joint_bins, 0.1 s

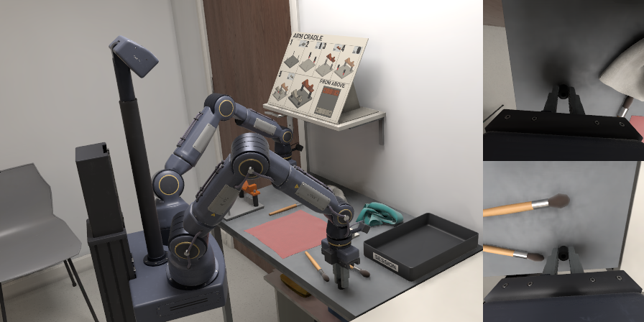R joints 19 30 2 99 -28 47 -13, 455 -348 23, 0 0 -100, 26 -97 0, 18. L joints 1 46 -23 75 -4 56 0, 554 353 24, 0 0 -100, 26 -97 0, 18. Torso joints 430. Base. Camera -104 -1548 913, 23 91 -35, 95 -28 -11

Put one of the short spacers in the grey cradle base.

128 126 128 128 129 130 127 24 126 124 127 130 127 130 128 23 128 128 128 128
